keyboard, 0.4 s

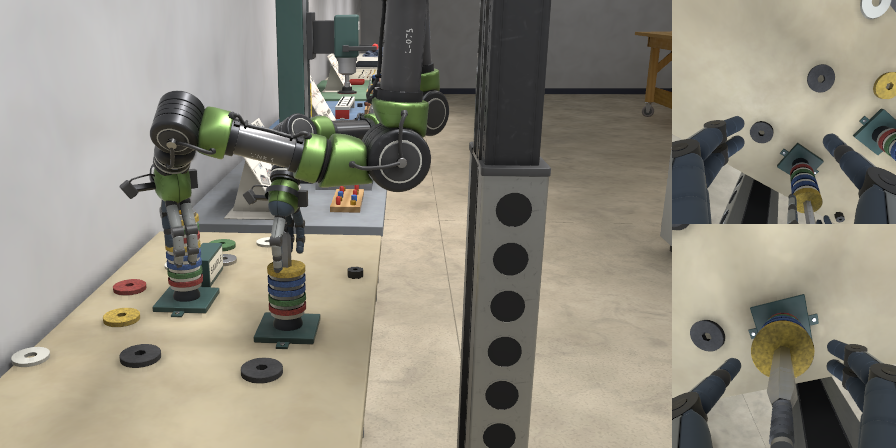R -102 467 1328, 1 100 0, 23 0 97, 92, tips 0 -55 145, 12 54 147, -12 54 147. L -275 390 1152, 0 100 0, -45 0 89, 84, tips 0 51 146, 12 -50 147, -12 -50 147. Base. Camera 631, 0 29 96, 100 1 0

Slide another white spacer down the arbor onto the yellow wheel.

R> r22
